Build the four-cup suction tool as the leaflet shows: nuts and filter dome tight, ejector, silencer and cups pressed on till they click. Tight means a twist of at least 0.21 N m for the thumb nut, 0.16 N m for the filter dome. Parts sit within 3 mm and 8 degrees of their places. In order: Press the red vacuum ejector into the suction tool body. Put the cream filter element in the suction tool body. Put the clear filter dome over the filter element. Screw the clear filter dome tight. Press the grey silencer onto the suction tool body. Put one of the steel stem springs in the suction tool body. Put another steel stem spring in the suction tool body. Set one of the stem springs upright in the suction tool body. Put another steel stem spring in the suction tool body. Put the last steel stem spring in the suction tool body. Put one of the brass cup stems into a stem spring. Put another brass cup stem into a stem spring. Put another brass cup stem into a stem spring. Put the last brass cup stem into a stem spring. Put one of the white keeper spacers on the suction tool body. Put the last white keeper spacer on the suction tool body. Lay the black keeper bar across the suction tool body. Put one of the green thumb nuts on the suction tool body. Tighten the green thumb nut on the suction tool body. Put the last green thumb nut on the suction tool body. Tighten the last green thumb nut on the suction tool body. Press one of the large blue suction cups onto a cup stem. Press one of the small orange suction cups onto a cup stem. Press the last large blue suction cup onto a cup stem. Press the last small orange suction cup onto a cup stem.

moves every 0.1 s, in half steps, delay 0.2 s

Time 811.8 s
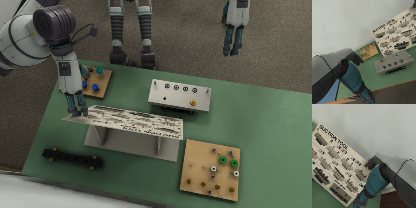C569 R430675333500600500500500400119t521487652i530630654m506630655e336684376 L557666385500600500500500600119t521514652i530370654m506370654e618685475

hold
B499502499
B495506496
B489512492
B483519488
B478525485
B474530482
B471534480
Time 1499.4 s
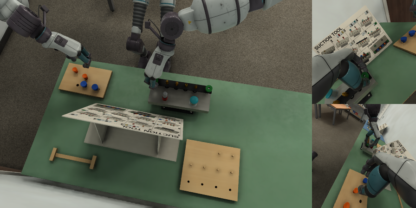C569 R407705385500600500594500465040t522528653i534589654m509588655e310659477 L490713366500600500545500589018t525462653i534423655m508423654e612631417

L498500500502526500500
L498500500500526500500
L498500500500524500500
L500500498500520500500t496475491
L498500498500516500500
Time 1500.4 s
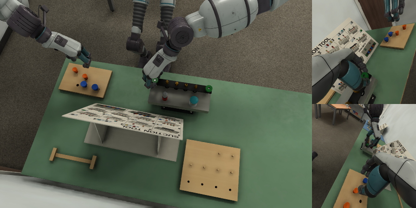C569 R407705385500600500594500465040t522528653i534589654m509588655e310659477 L490713366500600500571500571019t525462653i533423655m508424653e616634420

hold
hold
L500500498500506500500
L500500498500510500500
L500500498500514500500t493475492m501508497
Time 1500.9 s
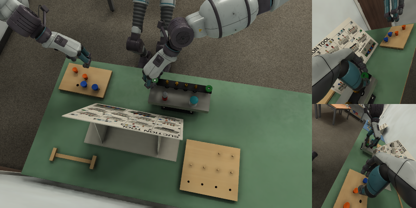C569 R407705385500600500594500465040t522528653i534589654m509588655e310659477 L490713366500600500571500571019t524462653i533423655m508423653e616634420

L498500498500518500500
L498500498500522500500
L498498498500526500500
L500500498500526500500
L500500500500526500500
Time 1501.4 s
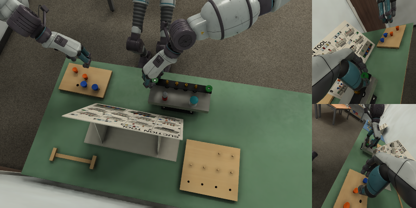C569 R407705385500600500594500465040t522528653i534589654m509588655e310659477 L490713366500600500580500561019t522463653i533424654m509423654e616635420

L500500500500526500500
L500500498500526500500
L500500498500524500500
L500500498500520500500
L500500498500516500500
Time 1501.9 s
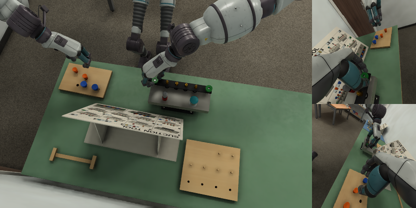C569 R407705385500600500594500465040t522528653i534589654m509588655e310659477 L490713366500600500590500543019t523463654i533424655m509423654e617637419

Lt493475491i499513496
L498500500500506502500
hold
hold
hold
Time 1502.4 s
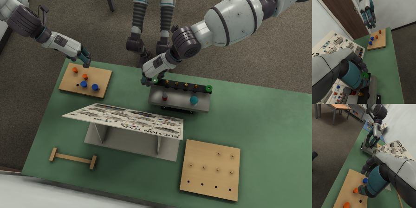C569 R407705385500600500594500465040t522528653i534589654m509588655e310659477 L490713366500600500594500535019t524463654i534424655m509423654e617638419

L498500500500506500500
L498500500500510500500
L498500498500514500500t491475491
L500500498500518500500
L500500498500522500500
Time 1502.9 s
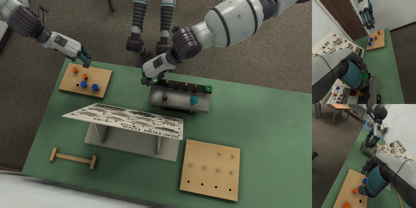C569 R407705385500600500594500465040t522528653i534589654m509588655e310659477 L490713366500600500595500531019t524463654i534424655m509423654e617639418

L500500498500524500500
L500500498500526500500
L500500498500526500500
L498500498500526500500
L498500498500526500500
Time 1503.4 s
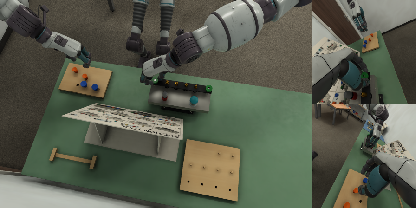C569 R407705385500600500594500465040t522528653i534589654m509588655e310659477 L490713366500600500599500513019t523463653i534423655m509423654e616641416

L498500498500524500500
L498500498500522500500
L498500498500516500500
L497500496500512500500
Lt490475490i498511496
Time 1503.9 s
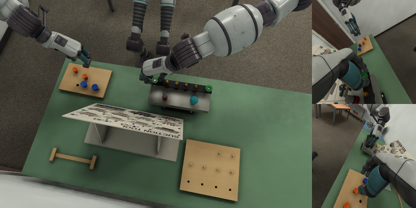C569 R408705385500600500594500465040t522528653i534589654m509588655e310659477 L490713366500600500600500496018t524463654i534425655m509423654e614643414

hold
hold
L497500496500506500500
L497500496500508500500
L497500496500514500500
L498498498500518500500e492512487
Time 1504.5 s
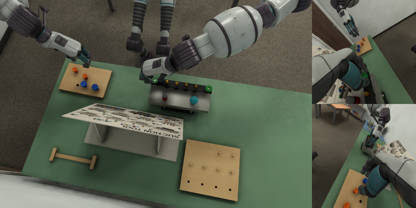C569 R408705386500600500594500465040t522528653i534589654m509588655e310659477 L490713366500600500600500492018t521462653i534425654m509423654e614644413

L498500498500522500500t499476492m500507497
L498500500502524500500
L498498500500526500500
L498500500500526498500
L498500502500526498500
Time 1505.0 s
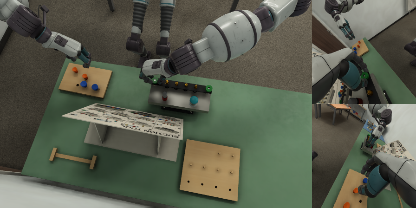C569 R407705385500600500594500465040t522528653i534589654m509588655e310659477 L490713366499600500597501477017t517462653i535424655m509424653e611646410

L496500503502522500500t498476491i497514495
L498500502502516500500
L498500502500512500500
hold
L499500504500506498500
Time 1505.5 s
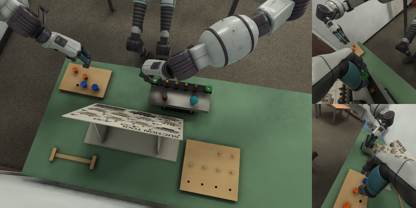C569 R407705385500600500594500465040t522528653i534589654m509588655e310659477 L490713365499600500592501462018t520462653i534423655m509424653e609647407

hold
hold
Lt497482494i498512496m500504498
Lt499494498i499504499m500501499
Lt500501500i500499500m500499500
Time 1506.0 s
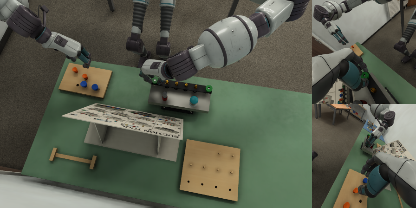C569 R407705385500600500594500465040t522528653i534589654m509588655e310659477 L490713365500600500592500460018t521462653i534423655m508425653e608647407

hold
Lt499500500i500499500m500498500
Lt499500500i500499500
L500500502t499502500i500497500m500496500
Li500497500m501496500
Lt499502499m501496500
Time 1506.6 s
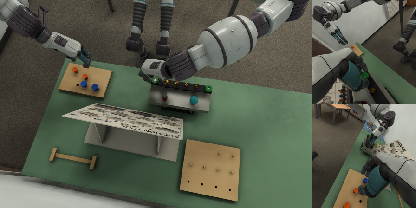C569 R407705385500600500594500465040t522528653i534589654m509588655e310659477 L490713366500600500591500459024t521465653i534420655m508422653e608647406

Lm500499500
Lt501500500i500499500m500499501
hold
Lm500499501
Li499500500
hold
Lm500499500
L500496500
L500488500
L500482500
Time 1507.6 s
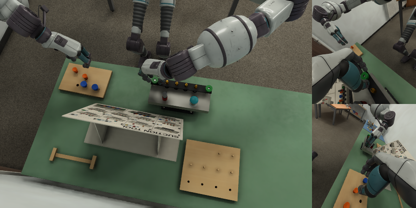C569 R407705385500600500594500465040t522528653i534589654m509588655e310659477 L490713366500600500591500459029t521467653i533417655m509418654e608647406

L498480500
L498480500
L500478500
R502502498500506500500t500499500i500501500m500501500 L504468499
R505506493500516500500 L510452498500498500500
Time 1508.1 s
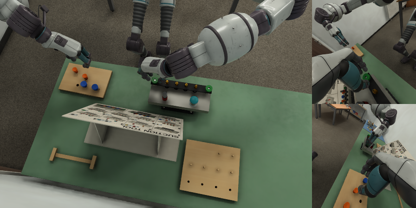C569 R407705385500600500594500465040t522528653i534589654m509588655e310659477 L490709366500600500591500459029t521467653i533417655m509417654e608645407

R506508489500524500500 L528452497500494500500
R506510489500528500500 L553472492500486500500
R508512488498528500500e499492506 L575492486502482500500
R510512488498528500500e501490504 L585498484500480500500e554526551
R510512486498530500500e500490502 L583498484500480500500
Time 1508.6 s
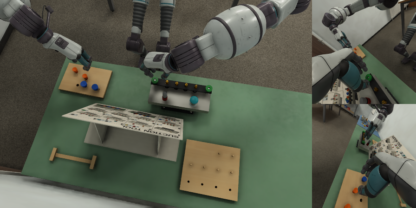C569 R408707383500600501586500450042t521527653i534589654m509589655e310659478 L497700364500600500594500465029t521467653i533417655m509417654e614644414

R508512486500530500500 L581500485500480500500
R506510487500528500500 L580498483500482500500
R506510487498528500500 L582498483500482500500
R508512486498530500500 L585498484500480498500
R510512488498530500500 L585500484500480498500
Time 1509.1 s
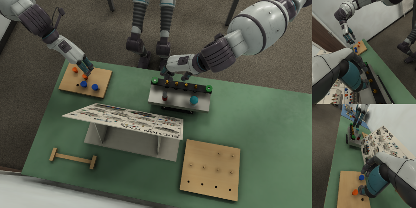C569 R410709380500600501571500430042t521527653i534590654m509589655e311657477 L518700360499600500598501480029t521467653i533418655m509417654e627650427

R508510488500530500500 L583498484500480498500
R508510488500528500500e506488487 L578498483502482500500
R508510486500528500500 L579498485500482500500
R510510486498530500500 L581500485500482498500
R510512488498530500500 L581502487500482498500
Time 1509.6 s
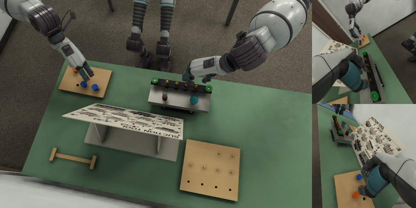C569 R412712377501600500551500414042t521527653i534590654m509589655e312655474 L538699356499600500600501497029t521467653i533418655m509417654e634656439

R510512490498528500500 L579504485500484500500
R508512488500528500500 L578510483500486500500
R508512486500530502500 L580512481500488498500
R507512484500530502500 L580514481500488498500
R508512486500530502500e514490467 L579514479500488498500
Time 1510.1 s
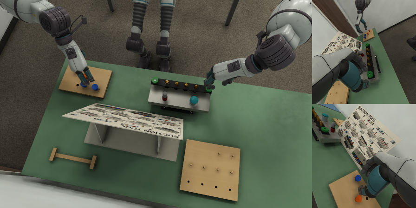C569 R415715373501600500527500404042t521527653i534590654m509589655e314655468 L558701353499600500599501511029t521467653i533418655m509417654e639661448

R508512486500528500500e516490466 L582512481500488500500e508518519
R508512488498528500500e518492466 L580510481500488498500
R506516489500528502500 L570512485500490498500
R506516489500524502500 L553508488500492498500
R504522489500520502500 L533506494
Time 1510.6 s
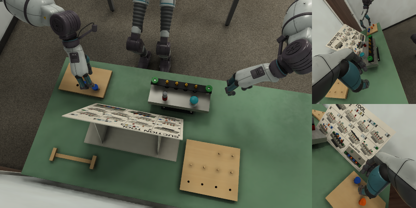C569 R416718370501600500502500400042t521527653i534590654m509589655e318654459 L579704348500600500598500522029t521467653i533418655m509417654e642665454

R504526491498518500500
R504526491498516500500
R504526491500514500500
R503518493500512500500 L500500498
R503510495
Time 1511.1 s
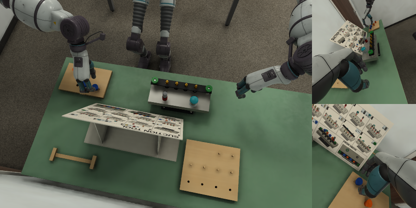C569 R418724368500600499485499401042t521527653i534590654m509589655e322656452 L584705347500600500597500524029t521467653i533418655m509417654e642665454

hold
R500500500
hold
hold
hold
R500502502502500502500
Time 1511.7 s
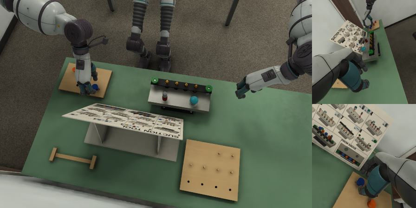C569 R418726367500600499481499402042t521527653i534590654m509589655e322656451 L585705346500600500597500524029t521467653i533418655m509417654e642665454

R502506502e505492493
R502510502
R502512500
R500514500
R500516500
R500516500
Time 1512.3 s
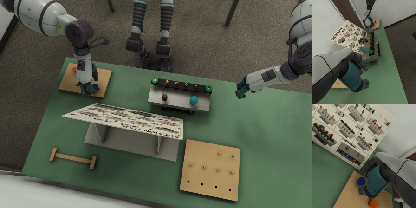C569 R418728367500600500481500402042t521527653i534590654m509589655e323656450 L585705346500600500597500524029t521467653i533418655m509417654e642665454

R500514500
R500510500
R500506500
R500504500
R500504500
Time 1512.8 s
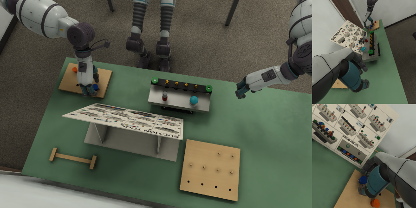C569 R418731367500600500481500402042t521527653i534590654m509589655e323658449 L585705346500600500597500524029t521467653i533418655m509417654e642665454

Rt500503500i500497500m500496500
Rt500504500i500496500m500495500
Ri500496500m500495500
Rt500504500i500496500m500495500
Ri500496500m500495500
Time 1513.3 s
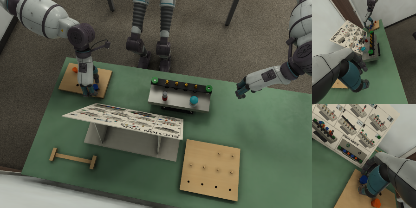C569 R418732367500600500481500402036t522530653i534587654m509585655e323658449 L585705346500600500597500524029t521467653i533418655m509417654e642665454

Rt500503500i500496500m500495500
Rt500503500i500496500m500495500
Rt500503500i500496500m500495500
Rt500503500i500496500m500495500
Rt500499500i500496500m500500499
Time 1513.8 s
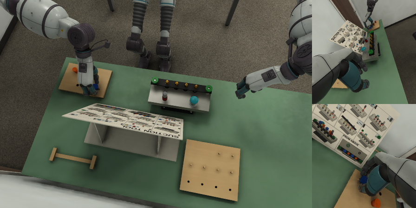C569 R418732367500600500481500402025t522534653i534581654m509578655e323658449 L585705346500600500597500524029t521467653i533418655m509417654e642665454

Ri500496500
Ri500495500m500501499
Rt500501500i499500500
Rt500507499i499499500m500497500
Rt501512498i499498499m500496499
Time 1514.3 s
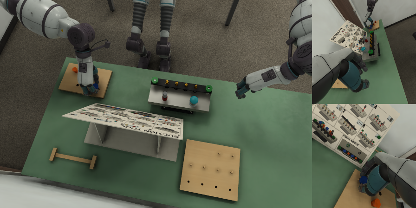C569 R418732367500600500481500402024t522532653i534575655m509578654e323658449 L585705346500600500597500524029t521467653i533418655m509417654e642665454

Rt500507499m500497499
Rt500506499m499497499
Rt500507498i499495498m499496498
Rt501509498
Rt501510497i499494498m500494498
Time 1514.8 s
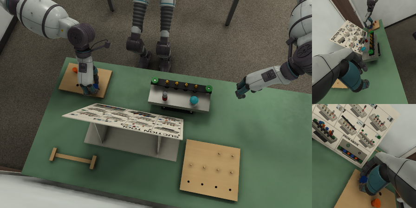C569 R418732367500600500481500402021t521535653i534576655m509577654e323658449 L585705346500600500597500524029t521467653i533418655m509417654e642665454

Rt501510498
hold
Rt501511498
hold
hold
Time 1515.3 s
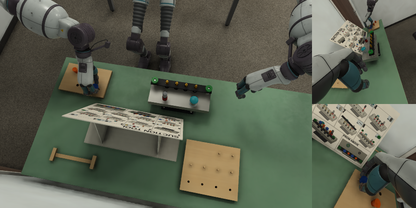C569 R418732367500600500481500402020t521535653i533576654m509576654e323658449 L585705346500600500597500524029t521467653i533418655m509417654e642665454

R500492500
R500486500
R500480500
R500478502i499494499m500494498
R505466503t501512497e502478500
